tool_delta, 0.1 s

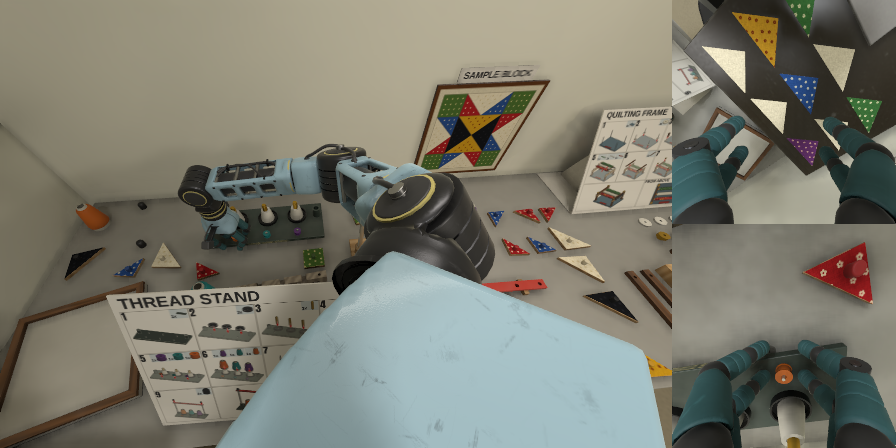R -286 606 410, -1 100 6, -100 -1 4, 29, tips 18 -22 131, 19 22 131, -19 24 132, -19 -23 132. L -481 322 -189, 0 100 0, -55 0 -83, 80, tips 18 48 131, 19 -48 131, -19 -49 131, -19 48 131. Base. Head -64 52. Camera 635, 0 79 61, 100 0 0

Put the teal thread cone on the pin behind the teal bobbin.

R500501494500500500501t500499500i500501500m500500500r500500500 L500500500500500500501t500500500i500500500m500500500r500500500 B500500500
